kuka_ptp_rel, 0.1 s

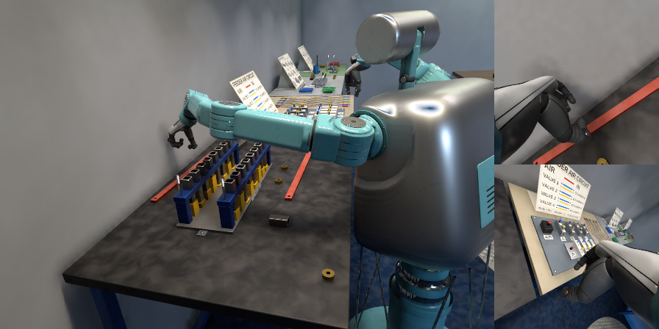R joints 105 57 -56 115 -112 110 -115, 519 -304 221, -1 0 -100, 94 -34 -1, 28, tips 15 17 124, 15 76 126, 6 44 74. L joints 115 39 -104 56 -105 62 -121, 734 391 104, 8 -12 -99, -82 -57 0, 22, tips 17 -22 106, 17 -73 107, 6 -44 74. Torso joints 199. Base. Camera -343 810 502, 77 -50 -39, -57 -82 -8

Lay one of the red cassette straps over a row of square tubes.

R: GRIP(27.7)
L: PTP_REL {A1 -1.37, A2 -0.01, A3 -0.21, A4 -0.14, A5 -0.57, A6 -1.38, A7 0.64}
L: GRIP(19.9)
L: SET_thumb({thumb_x 0.1, thumb_y 5.1, thumb_z 0.8})
L: SET_index({index_x -0.7, index_y -3.8, index_z 1.8})
L: SET_middle({middle_x 0.0, middle_y 0.0, middle_z 3.0})
